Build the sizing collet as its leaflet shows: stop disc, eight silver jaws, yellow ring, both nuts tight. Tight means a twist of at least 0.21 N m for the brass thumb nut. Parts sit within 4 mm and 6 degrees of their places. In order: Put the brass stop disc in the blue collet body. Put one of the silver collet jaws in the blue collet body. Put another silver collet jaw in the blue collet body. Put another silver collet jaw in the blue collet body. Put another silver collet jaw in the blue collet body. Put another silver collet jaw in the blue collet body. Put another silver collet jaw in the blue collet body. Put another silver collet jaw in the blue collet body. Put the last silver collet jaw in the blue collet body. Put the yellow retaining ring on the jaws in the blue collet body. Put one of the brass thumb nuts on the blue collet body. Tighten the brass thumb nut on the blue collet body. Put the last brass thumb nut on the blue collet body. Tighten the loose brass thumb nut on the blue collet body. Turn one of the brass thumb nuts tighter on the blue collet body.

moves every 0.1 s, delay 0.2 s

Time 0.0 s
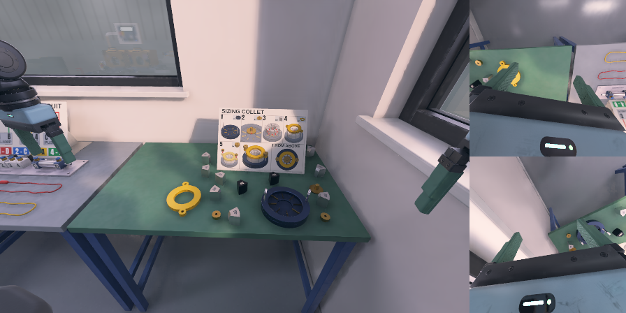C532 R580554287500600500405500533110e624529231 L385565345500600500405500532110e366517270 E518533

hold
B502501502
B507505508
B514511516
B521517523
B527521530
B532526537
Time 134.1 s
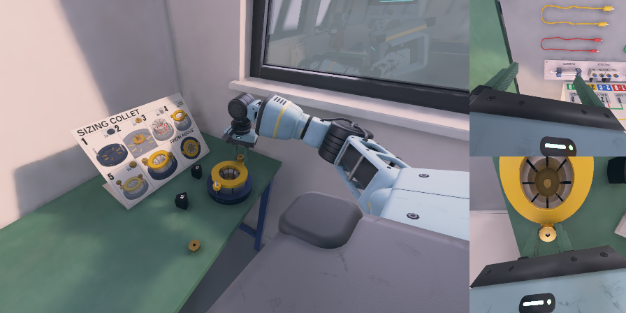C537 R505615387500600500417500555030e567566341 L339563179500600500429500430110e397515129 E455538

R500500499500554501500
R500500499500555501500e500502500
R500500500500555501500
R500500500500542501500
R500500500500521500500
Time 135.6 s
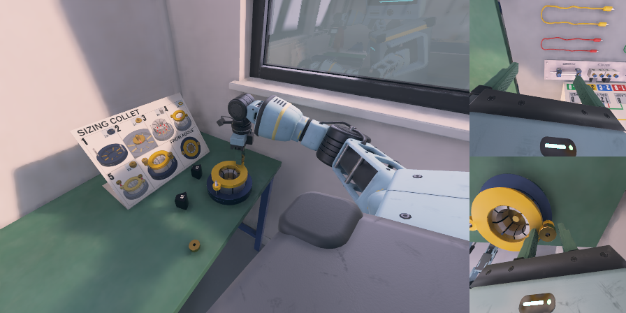C537 R505615387500600500529500596040e566568341 L339563179500600500429500430110e397515129 E455538

R500500500500446500500
R501499501500446500500
R500500501500446500500
R500500500500446500500
R500500500500446500500e501495501
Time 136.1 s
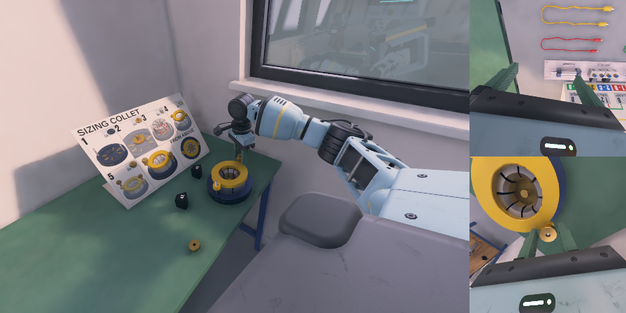C537 R505615387500600500443500582040e567567341 L339563179500600500429500430110e397515129 E455538

R500500500500445500500
R500500500500446500500
R500500499500446500500
R500499500500446500500
R500500500500446500500
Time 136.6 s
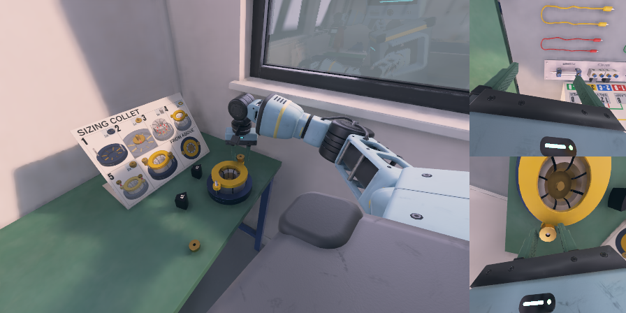C537 R505615387500600500401500485040e567565341 L339563179500600500429500430110e397515129 E455538

R500500499500446500500e501495501
R500500499500446500500
R500499500500447500500
R500500500500447500500
R499500500501446500500
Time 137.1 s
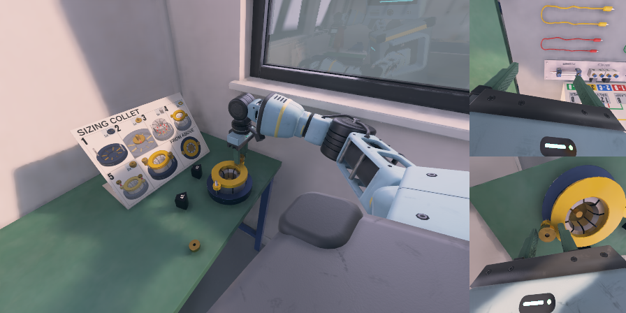C537 R505615387500600500460500408040e568564342 L339563179500600500429500430110e397515129 E455538

R500500500501446500500
R500500501500445500500e501495500
R501500501500446500500
R501499501500447500500
R500500499500446500500
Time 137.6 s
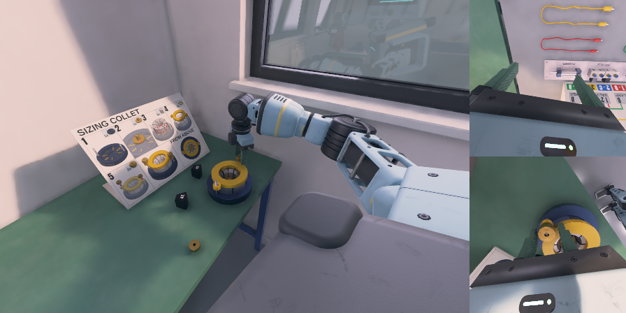C537 R505615387500600500556500417040e568562342 L339563179500600500429500430110e397515129 E455538

R499500499500445500500
R499500500501445500500
R500500500501450500460
R500500500500469500500e500495501
R500500500500488500500
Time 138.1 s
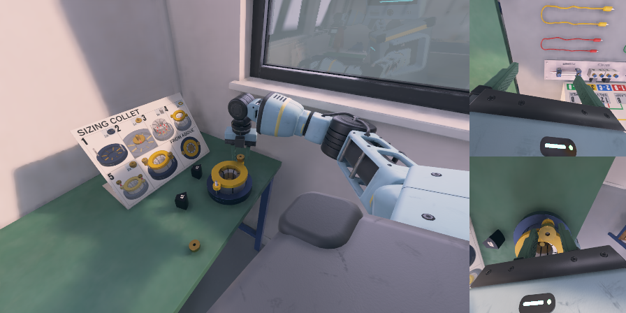C537 R505615387500600500600500493040e568562342 L339563179500600500429500430110e397515129 E455538

hold
R500500500500504500500
R500500500500523500500
R499500500500542500500
R500500501500552500500
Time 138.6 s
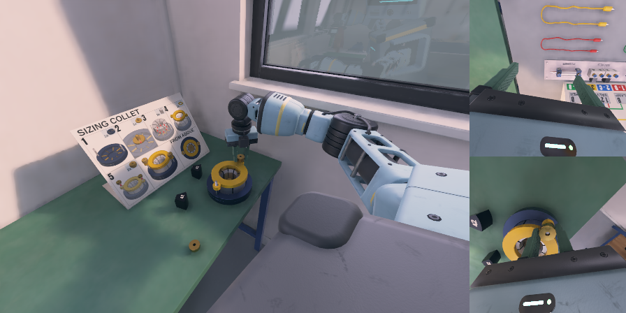C537 R505615387500600500599500515031e568561342 L339563179500600500429500430110e397515129 E455538

R500500501500554500500
R500500501500554500500
R501500501500554500500
R501500500500554500500e501499500
R501500500500555500500
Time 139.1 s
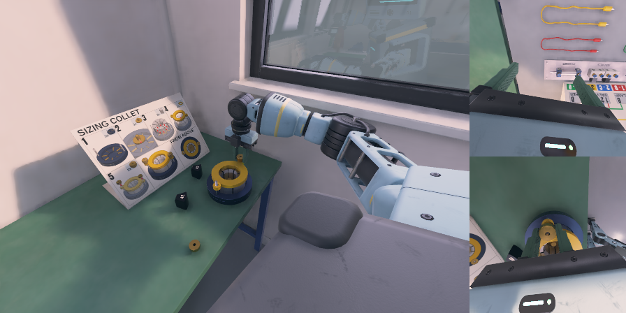C537 R505615387500600500569500428031e567563342 L339563179500600500429500430110e397515129 E455538

R501500500500554500500
R501500500500554500500
R501500500500554501500
R501500500500554501500e501500500
R501500500499553500500
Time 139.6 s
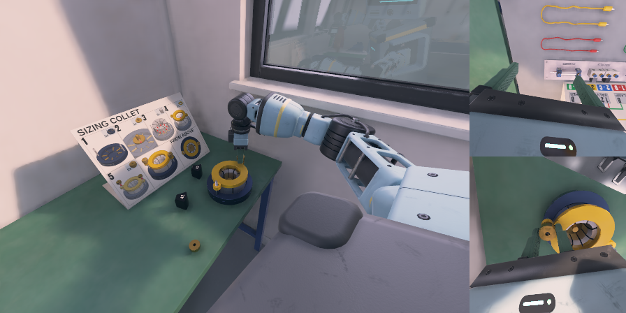C537 R505615387500600500485500401031e567564342 L339563179500600500429500430110e397515129 E455538

R501500500499554500500
R501500499499554500500
R501500499500554500500
R501500499500554500500e501500500
R501500499500555500500
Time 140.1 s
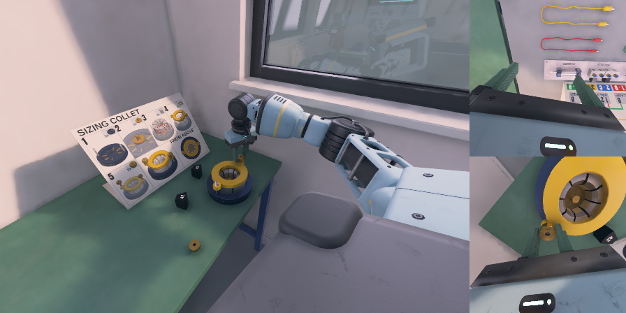C537 R505615387500600500405500468030e567565341 L339563179500600500429500430110e397515129 E455538

R500500499499555500500
R500500499499554501500
R500500499500553501500
R500500499500554500500e500500500
R499500500500554500500
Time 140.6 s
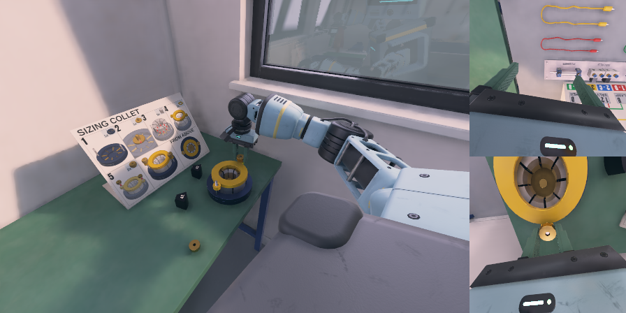C537 R505615387499600500422500563030e567567341 L339563179500600500429500430110e397515129 E455538

R499500500500554500500
R499500500500554500500
R499500500500551500500
R499500500500532500500
R499500500500511500500
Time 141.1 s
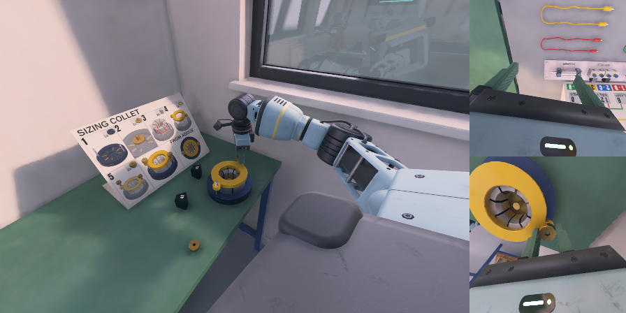C537 R505615387500600500502500600030e566568341 L339563179500600500429500430110e397515129 E455538

hold
hold
R499500500500500500514
R499500500500500500510
hold
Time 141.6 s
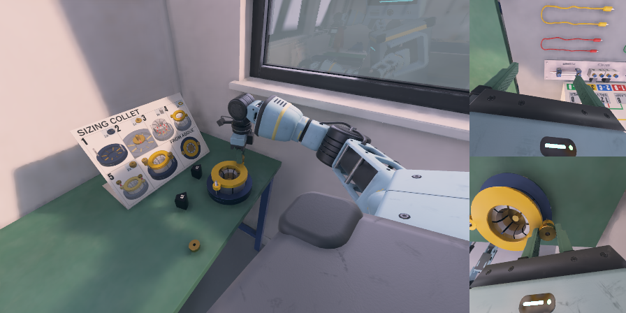C537 R505615387500600500530500595031e566569341 L339563179500600500429500430110e397515129 E455538

hold
R501500500500496500500
R500500501500478500500e502495501
R500500501500459500500
R501499500500450500500
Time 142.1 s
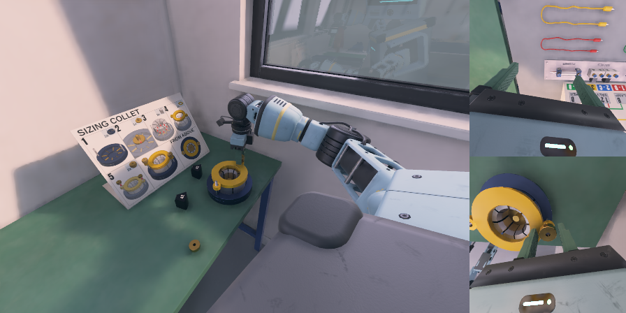C537 R505615387500600500524500597040e566568341 L339563179500600500429500430110e397515129 E455538

R501499499500448500500
R501500500500446500500
R500501500500447500500
R500500500500447500500e501495500
R500500500500448500500
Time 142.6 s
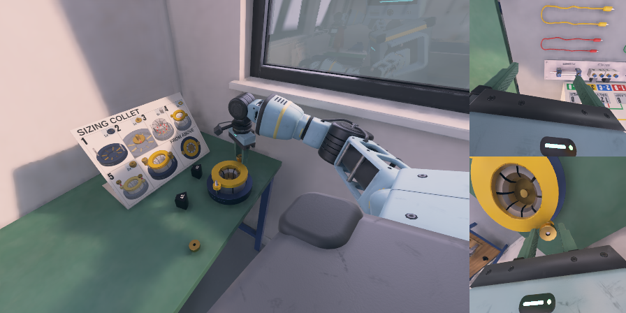C537 R505615387500600500435500576040e567566341 L339563179500600500429500430110e397515129 E455538

R500500500500448500500
R499501499500447500500
R499499500500447500500
R500500500500447500500e501495501
R500501500500447500500
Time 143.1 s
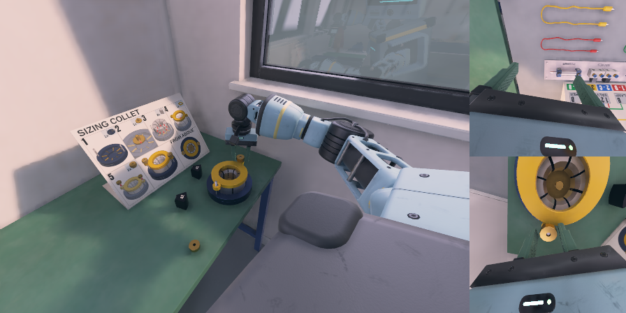C537 R505615387499600500401499489040e567566341 L339563179500600500429500430110e397515129 E455538

R500500500500448500500
R500499500500448500500
R500500499501447500500
R500500499501447500500
R500500500500448500500
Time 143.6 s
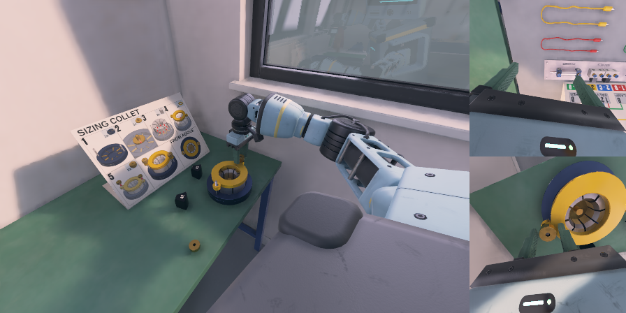C537 R505615387500600500445499416040e567564342 L339563179500600500429500430110e397515129 E455538

R500499501500448500500e500495501
R500500501500447500500
R500500501501447500500
R500500500500447500500
R500500500500447499500
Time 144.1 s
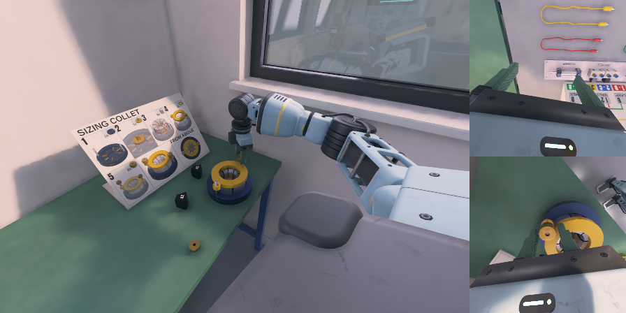C537 R505615387499600500548500412040e568563342 L339563179500600500429500430110e397515129 E455538

R500500500500451500460
R500500500500469500500
hold
R500500500501498500500
R500500500501504500500e501495501
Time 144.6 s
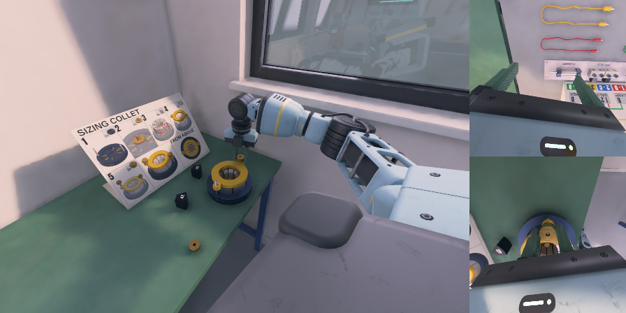C537 R505615387500600500595500470031e567563342 L339563179500600500429500430110e397515129 E455538

R500500500500522500500
R500500500500541500500
R500500500500551500500
R500499500500553500500
R500499500500553500500
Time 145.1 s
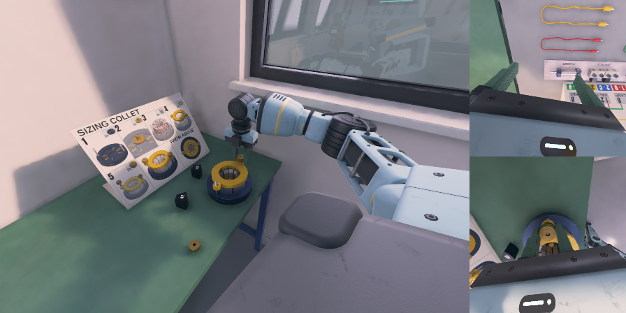C537 R505615387500600500576500435031e567562342 L339563179500600500429500430110e397515129 E455538

R500499500500553500500
R500499500500553501500e501499500
R500499500500553501500
R500499500500553500500
R500499500500553500500
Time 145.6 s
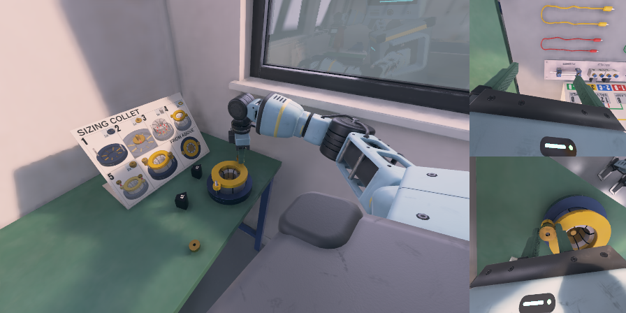C537 R505615387500600500488500401031e568563342 L339563179500600500429500430110e397515129 E455538

R501500500500553500500
R501500501500553500500
R501500500500553500500e501499500
R501500500500553500500
R501500500500553501500
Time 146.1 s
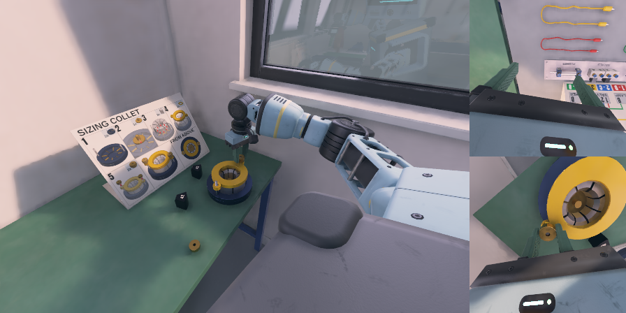C537 R505615387500600500416500446031e567565341 L339563179500600500429500430110e397515129 E455538

R501499500500553501500
R501499500500552500500
R501500500500553500500
R501500500500553501500e501500500
R501500500500553501500
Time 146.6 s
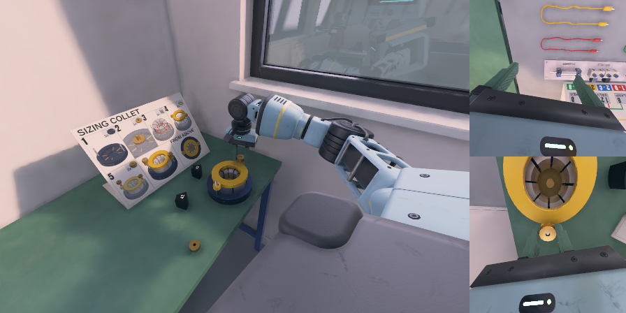C537 R505615387500600500413500549031e567567341 L339563179500600500429500430110e397515129 E455538

R500499500500553500500
R500499499500553500500
R500499499500553500500
R501499499500549500500e500500500
R501499499500531500500
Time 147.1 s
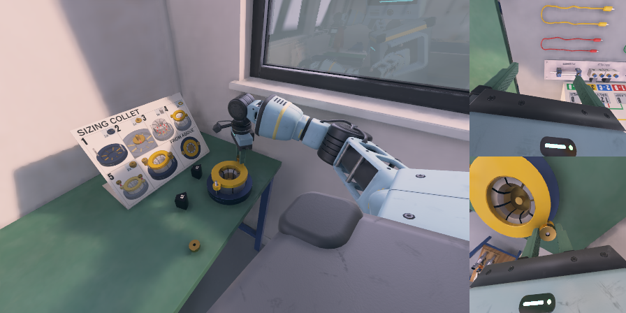C537 R505615387500600500493500600031e567568341 L339563179500600500429500430110e397515129 E455538

hold
R500499499500502500500
hold
hold
R500499499500499500515
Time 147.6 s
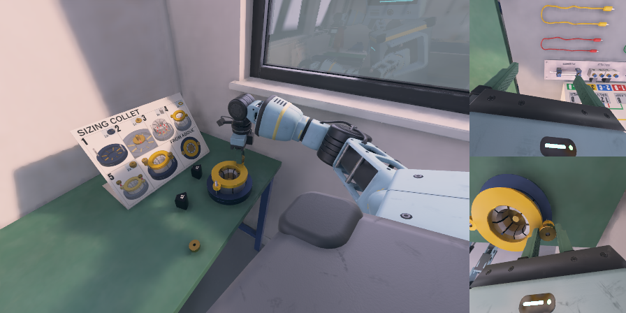C537 R505615387500600501530500595031e567568341 L339563179500600500429500430110e397515129 E455538

R501499499500499500509
hold
R500500500
hold
hold
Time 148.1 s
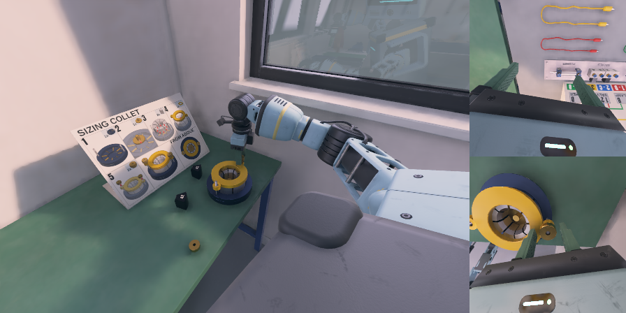C537 R505615387500600501530499595046e567568341 L339563179500600500429500430110e397515129 E455538

R500500500500500500504
hold
R500500500500497500500
R500500500500479500500
R500500500500459500500
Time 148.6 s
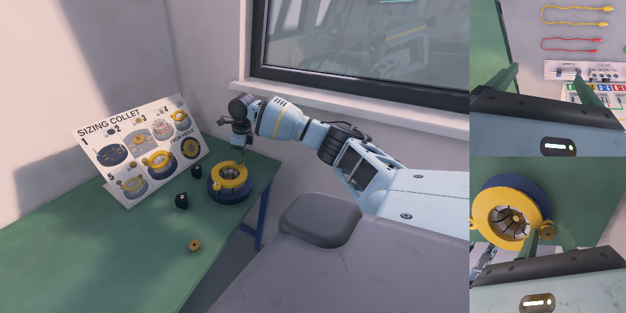C537 R505615387500600501529500596040e567568341 L339563179500600500429500430110e397515129 E455538

R500500500500449500500
R500500500500447500500
R500500501500447500500e501495501
R500500501500447500500
R500500500500447500500
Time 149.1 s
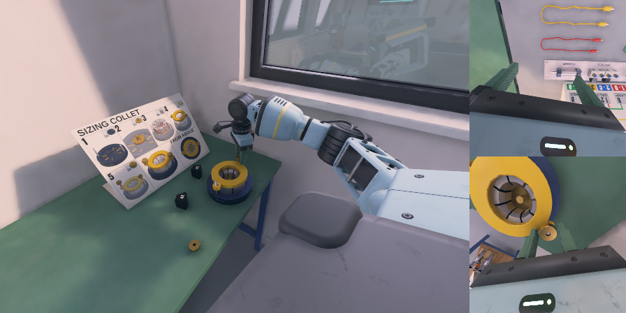C537 R505615387499600500452499588040e567567341 L339563179500600500429500430110e397515129 E455538

R499500499500447500500
R499499500500448500500
R500499500500447500500e500495501
R500500500500447500500
R500500501501447500500
